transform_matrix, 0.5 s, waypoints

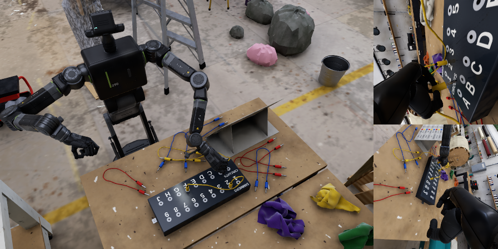R 436 -300 334, 41 -11 -91, 26 97 0, 17, tips 17 25 106, 17 69 107, 6 43 74, -10 40 66, -21 39 60. L 670 295 124, 19 75 -64, -97 25 0, 3, tips 18 -34 106, 18 -58 108, 7 -45 63, -10 -43 56, -22 -42 51. Base. Camera 1247 -206 1365, -57 28 -77, 47 88 -3
right matrix: -0.875 0.260 0.408 0.436 0.236 0.966 -0.108 -0.300 -0.422 0.002 -0.907 0.334; gripper: 0.017; thumb: 0.017 0.025 0.106; index: 0.017 0.069 0.107; middle: 0.006 0.043 0.074; ring: -0.010 0.040 0.066; little: -0.021 0.039 0.060
left matrix: -0.158 -0.968 0.194 0.670 -0.615 0.250 0.747 0.295 -0.772 -0.002 -0.635 0.124; gripper: 0.003; thumb: 0.018 -0.034 0.106; index: 0.018 -0.058 0.108; middle: 0.007 -0.045 0.063; ring: -0.010 -0.043 0.056; little: -0.022 -0.042 0.051
base: 0.000 0.000 0.000

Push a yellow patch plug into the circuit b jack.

right matrix: -0.875 0.260 0.408 0.436 0.236 0.966 -0.109 -0.300 -0.422 0.001 -0.907 0.334; index: 0.017 0.069 0.108; ring: -0.010 0.041 0.066; little: -0.022 0.039 0.059
left matrix: -0.140 -0.968 0.209 0.671 -0.566 0.251 0.785 0.294 -0.812 -0.009 -0.583 0.112; gripper: 0.000; thumb: 0.020 -0.050 0.096; index: 0.022 -0.041 0.097; ring: -0.010 -0.044 0.056; little: -0.021 -0.041 0.051
